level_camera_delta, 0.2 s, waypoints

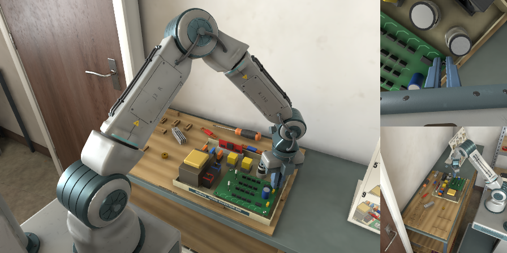R 252 659 623, -1 100 0, 98 1 21, 8. Base. Camera 702, -1 57 82, 100 2 0

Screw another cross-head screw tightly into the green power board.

R501502501499560499492 B500500500
